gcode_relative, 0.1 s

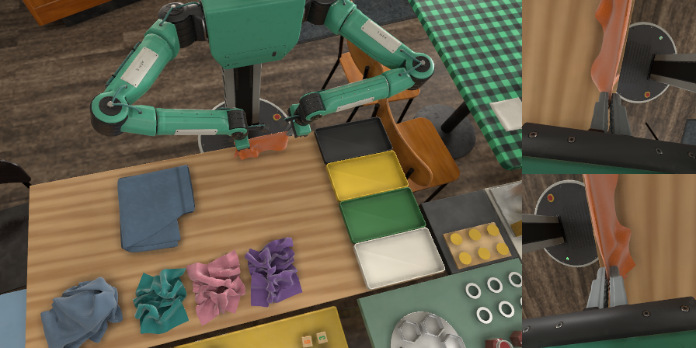R 388 -104 117, -18 14 -97, 98 0 -18, 4. L 393 75 134, -18 -22 -96, -98 1 18, 4. Base. Camera 1034 -239 1293, -39 13 -91, 25 97 3

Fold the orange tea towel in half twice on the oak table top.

T1 G91 G1 X-1.6 Y-0.5 Z0.7 A0.3 B0.2 C-0.1 S3.9
T2 G91 G1 X-1.1 Y0.4 Z0.0 A0.0 B0.0 C0.0 S3.9
